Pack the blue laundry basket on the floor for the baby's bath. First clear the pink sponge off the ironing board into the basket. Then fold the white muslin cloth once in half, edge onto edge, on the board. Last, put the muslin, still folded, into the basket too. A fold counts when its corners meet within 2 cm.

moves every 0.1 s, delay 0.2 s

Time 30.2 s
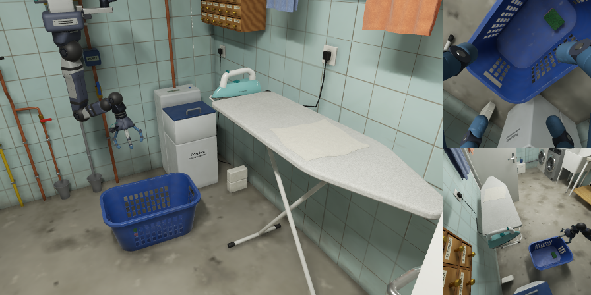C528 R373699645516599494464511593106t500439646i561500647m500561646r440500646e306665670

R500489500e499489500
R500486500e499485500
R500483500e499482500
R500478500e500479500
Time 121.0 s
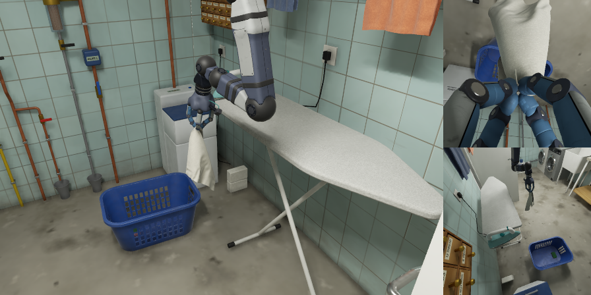C528 R477630544484597519402483503005t500490647i511500647m500511647r491501647e530589486

hold
hold
hold
hold
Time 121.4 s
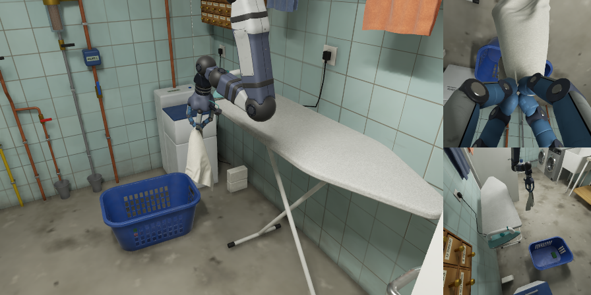C528 R477630544483597519402483503005t500490647i511500647m500511647r491501647e530589486

hold
hold
hold
hold
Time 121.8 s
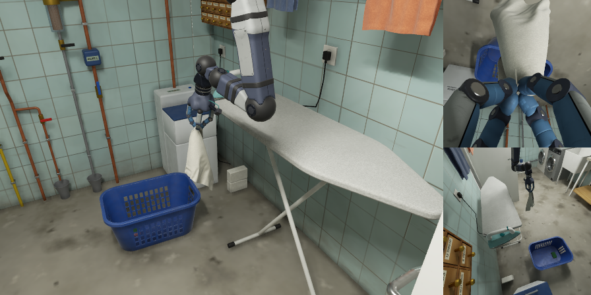C528 R477630544483597519402483503005t500490647i511500647m500511647r491501647e530589486

hold
hold
hold
hold
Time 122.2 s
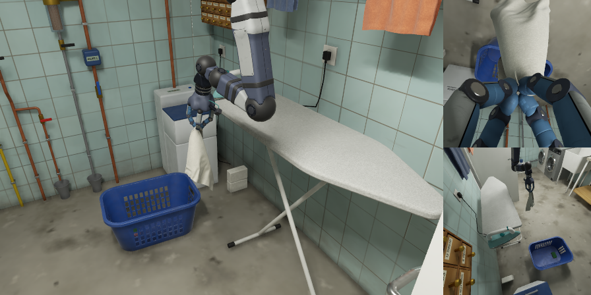C528 R477630544483597519402483503005t500490647i511500647m500511647r491501647e530589486

hold
hold
hold
hold
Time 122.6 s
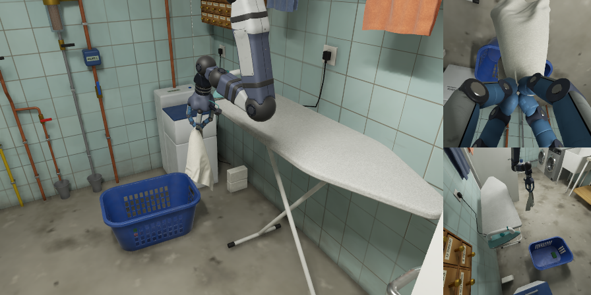C528 R477630544483597519402483503005t500490647i511500647m500511647r491501647e530589486

hold
hold
hold
hold
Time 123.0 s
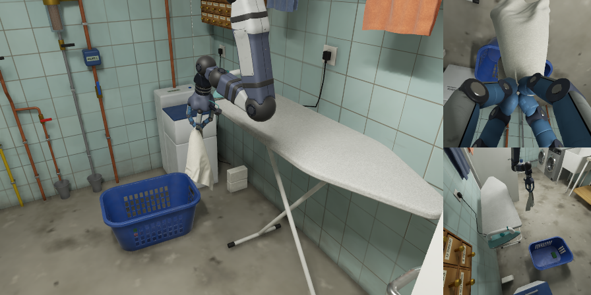C528 R477630544483597519402483503005t500490647i511500647m500511647r491501647e530589486

hold
hold
R495485516503503503500
R490469532506505505500
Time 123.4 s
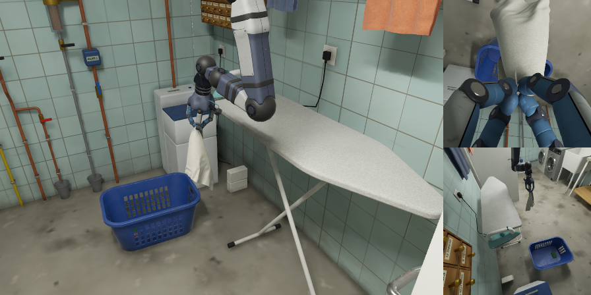C528 R477630544483597519402483503005t500490647i511500647m500511647r491501647e530589486

R487462539508506506500
R488463538508507506500
R488464538508507507500
R488464539508507507500
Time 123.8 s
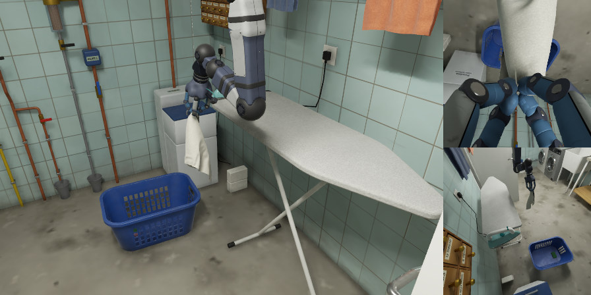C528 R472615559478593530404474509005t500490647i511500647m500511647r491501647e521592495

R491463538509507506500
R495463539510506506500
R500464539510506506500
R503463540510507506500
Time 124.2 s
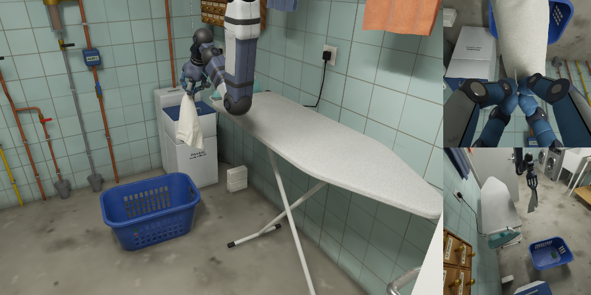C528 R468599576472586544408463514005t500490647i511500647m500511647r491501647e512592508

R507463539510507505500
R510464539510507504500
R511465539509507503500
R511465540508507503500
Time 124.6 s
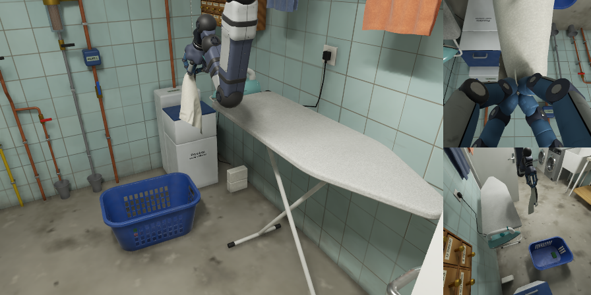C528 R470585591471577556413455517005t500490647i511500647m500511647r491501647e507590518

R512465539507507502500
R514465539507507502500
R520468537507508501500
R528471534507509501500
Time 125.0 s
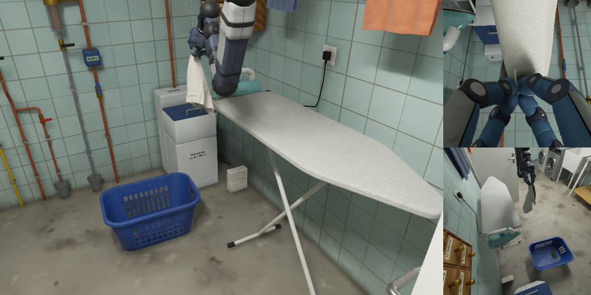C528 R475570609474569567416449520005t500490647i511500647m500511647r491501647e504585533

R538478528505510500500
R545485522502512500500
R550492516501513500500
R552495512501513500500
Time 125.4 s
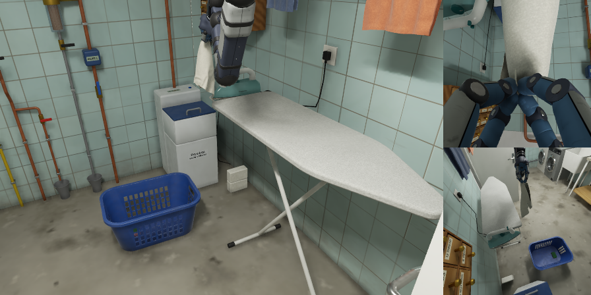C528 R492558623485564576421446529005t500490647i511500647m500511647r491501647e507579547

R553497510501513500500
R553497509501513500500
R554498508500513500500
R554498506500513499500
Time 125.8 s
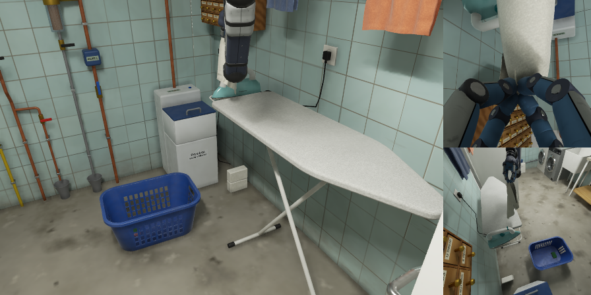C528 R515557628499563578428446543005t500490647i511500647m500511647r491501647e515577550

R552498503501512499500
R550498499501512500500
R547499495500511500500
R544499492500511500500
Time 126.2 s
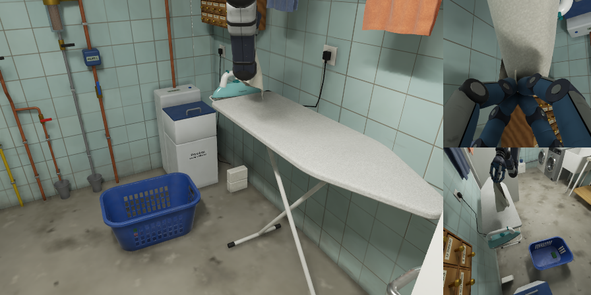C528 R538556629513562577437445555005t500490647i511500647m500511647r491501647e524576551

R543499490500511500500
R542499488500511500500
R541500486500510500500
R541500484500510500500
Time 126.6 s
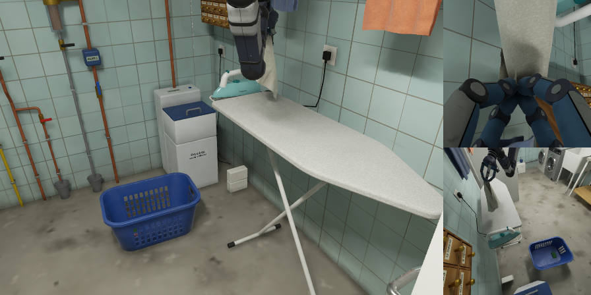C528 R554555626523562575445445563005t500490647i511500647m500511647r491501647e530576550

R541500484500510499500
R541500484500511499500
R541500484500511500500
R541500484500510500500
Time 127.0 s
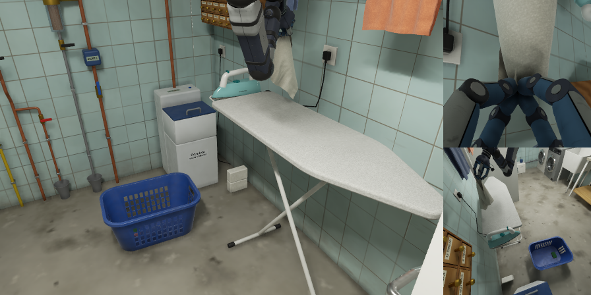C528 R574555618535562570456445571005t500490647i511500647m500511647r491501647e538576547

R541500484500510500500
R538500485500510500500
R524500490
R508500496500502500500
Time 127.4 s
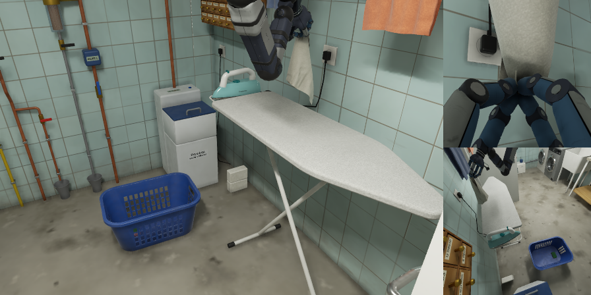C528 R590555612544562565465445576005t500490647i511500647m500511647r491501647e544575545

hold
hold
hold
hold
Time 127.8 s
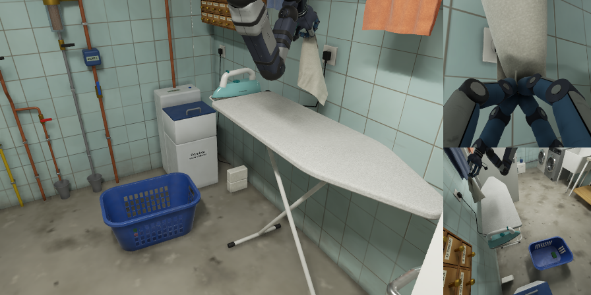C528 R594555610546562563468445577005t500490647i511500647m500511647r491501647e546575544

hold
hold
hold
hold
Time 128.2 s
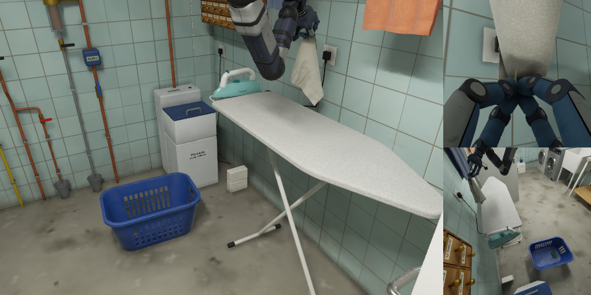C528 R594555610546562563468445577005t500490647i511500647m500511647r491501647e546575544

hold
hold
hold
hold
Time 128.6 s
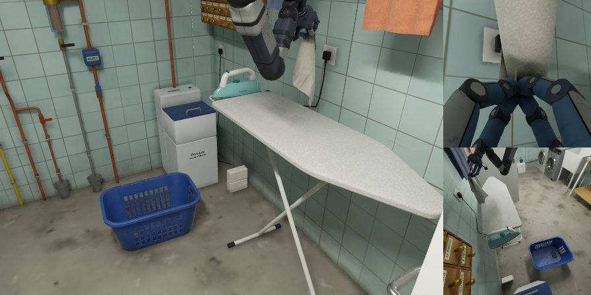C528 R594555610546562563468445577005t500490647i511500647m500511647r491501647e546575544

hold
hold
hold
hold
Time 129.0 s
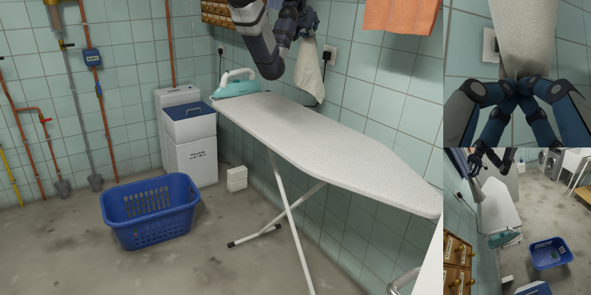C528 R594555610546562563468445577005t500490647i511500647m500511647r491501647e546575544

hold
hold
hold
hold
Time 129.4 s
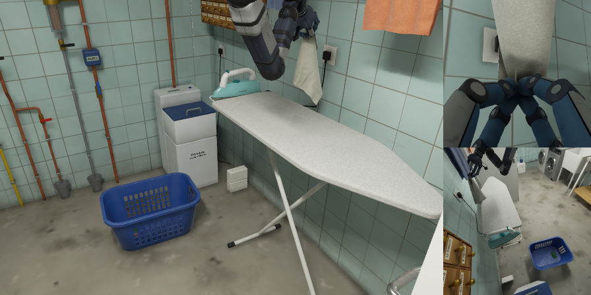C528 R594555610546562563468445577005t500490647i511500647m500511647r491501647e546575544

hold
hold
hold
hold
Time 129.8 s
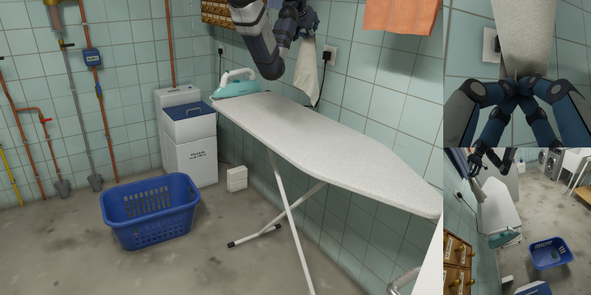C528 R594555610546562563468445577005t500490647i511500647m500511647r491501647e546575544

hold
hold
hold
hold
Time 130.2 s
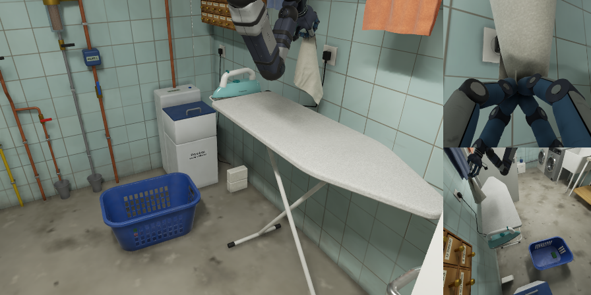C528 R594555610546562563468445577005t500490647i511500647m500511647r491501647e546575544

hold
hold
hold
hold
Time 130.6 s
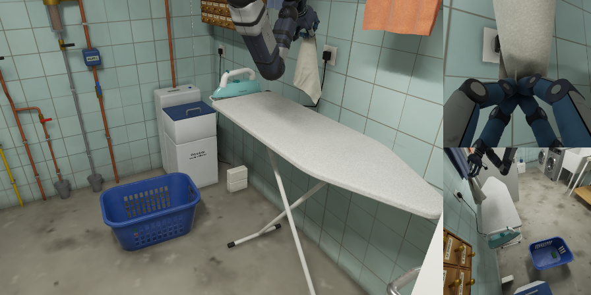C528 R594555610546562563468445577005t500490647i511500647m500511647r491501647e546575544

hold
hold
hold
hold
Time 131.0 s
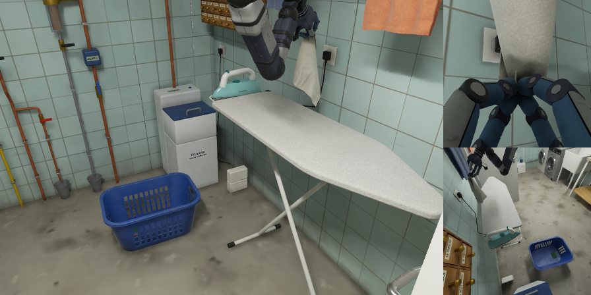C528 R594555610546562563468445577005t500490647i511500647m500511647r491501647e546575544

hold
hold
hold
hold
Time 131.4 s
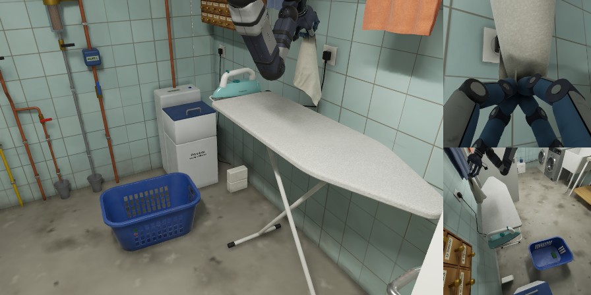C528 R594555610546562563468445577005t500490647i511500647m500511647r491501647e546575544

hold
hold
hold
hold
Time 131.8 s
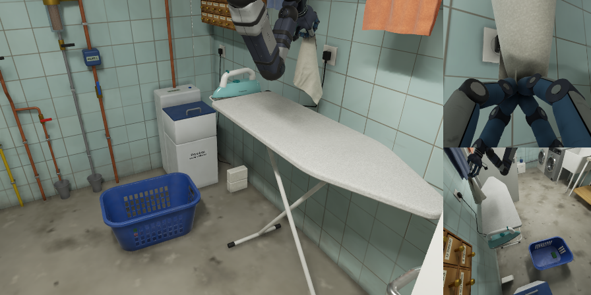C528 R594555610546562563468445577005t500490647i511500647m500511647r491501647e546575544

hold
hold
hold
hold
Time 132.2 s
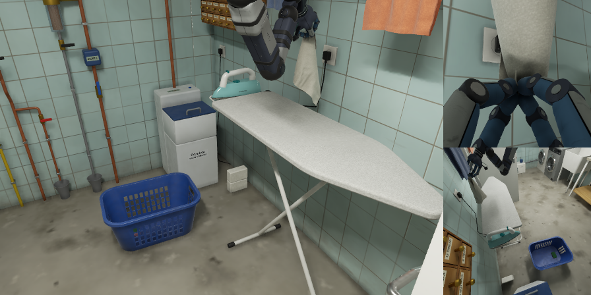C528 R594555610546562563468445577005t500490647i511500647m500511647r491501647e546575544

hold
hold
hold
hold
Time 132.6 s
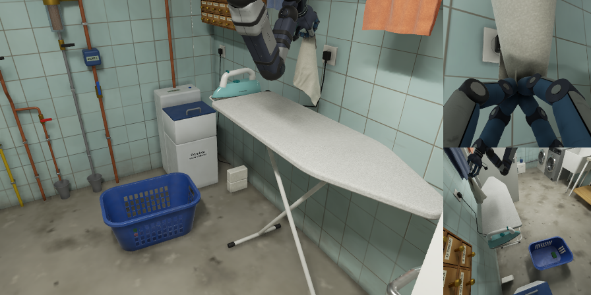C528 R594555610546562563468445577005t500490647i511500647m500511647r491501647e546575544

hold
hold
hold
hold
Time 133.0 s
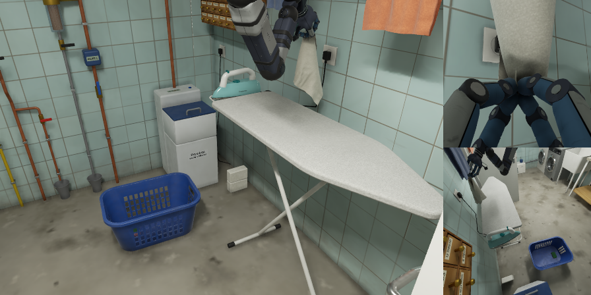C528 R594555610546562563468445577005t500490647i511500647m500511647r491501647e546575544

hold
hold
hold
hold
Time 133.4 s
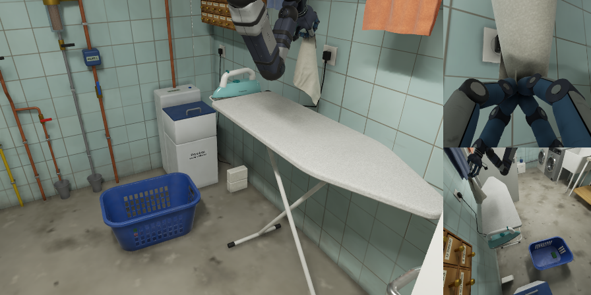C528 R594555610546562563468445577005t500490647i511500647m500511647r491501647e546575544

hold
hold
hold
hold
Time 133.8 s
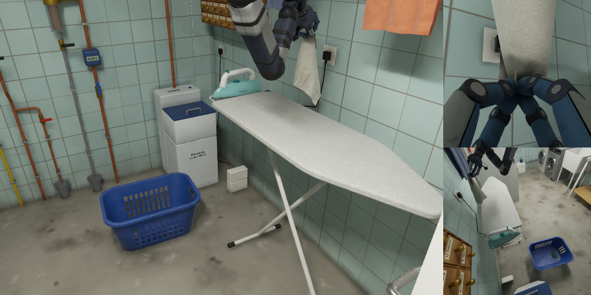C528 R594555610546562563468445577005t500490647i511500647m500511647r491501647e546575544

hold
hold
hold
hold
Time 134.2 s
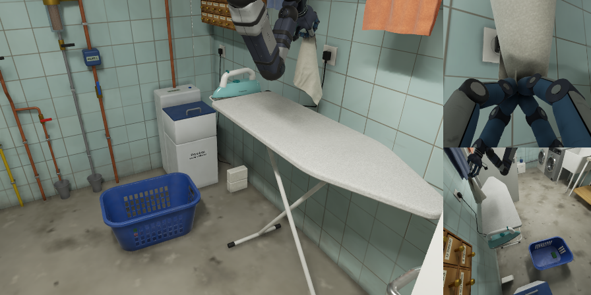C528 R594555610546562563468445577005t500490647i511500647m500511647r491501647e546575544

hold
hold
hold
hold
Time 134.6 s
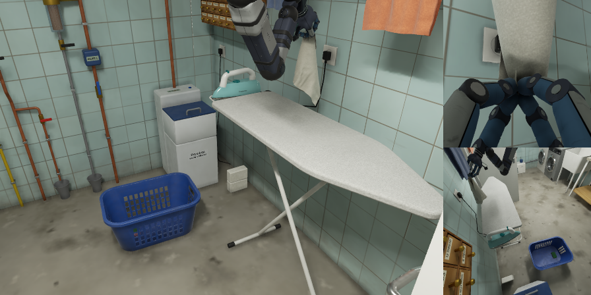C528 R594555610546562563468445577005t500490647i511500647m500511647r491501647e546575544

hold
hold
hold
hold
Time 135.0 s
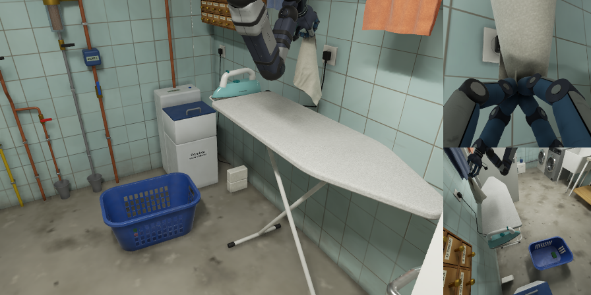C528 R594555610546562563468445577005t500490647i511500647m500511647r491501647e546575544

hold
hold
hold
hold
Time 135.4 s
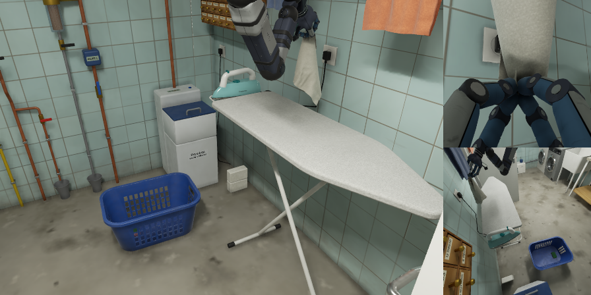C528 R594555610546562563468445577005t500490647i511500647m500511647r491501647e546575544

hold
hold
hold
hold
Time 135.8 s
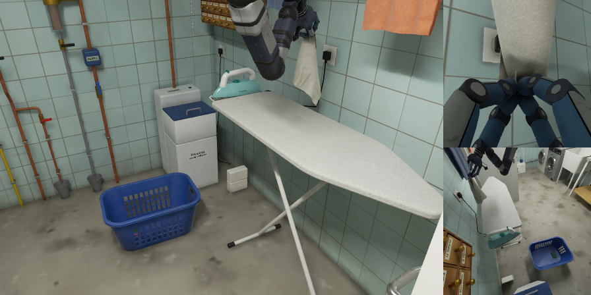C528 R594555610546562563468445577005t500490647i511500647m500511647r491501647e546575544

hold
hold
hold
hold
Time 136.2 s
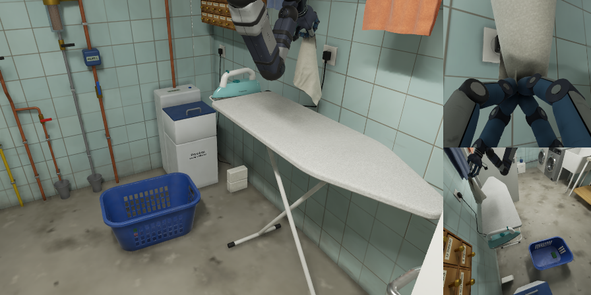C528 R594555610546562563468445577005t500490647i511500647m500511647r491501647e546575544

hold
hold
hold
hold
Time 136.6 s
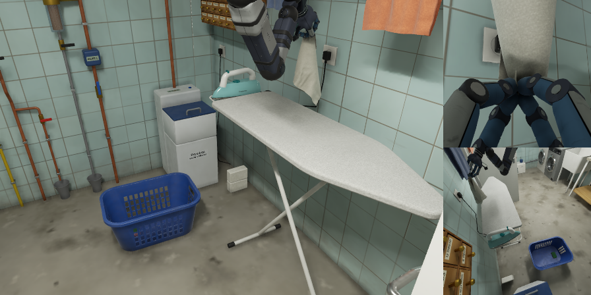C528 R594555610546562563468445577005t500490647i511500647m500511647r491501647e546575544

hold
hold
hold
hold
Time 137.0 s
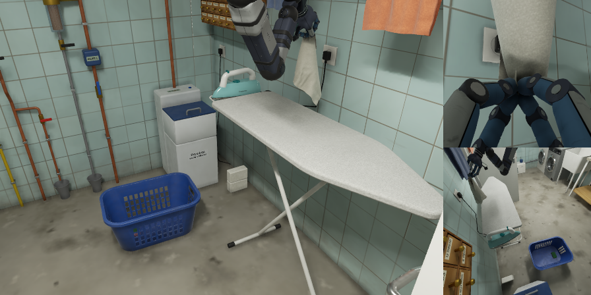C528 R594555610546562563468445577005t500490647i511500647m500511647r491501647e546575544

hold
hold
hold
hold
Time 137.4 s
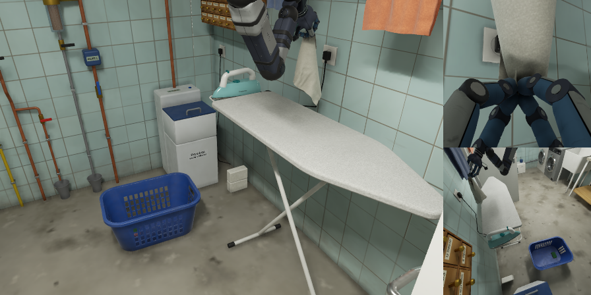C528 R594555610546562563468445577005t500490647i511500647m500511647r491501647e546575544

hold
hold
hold
hold
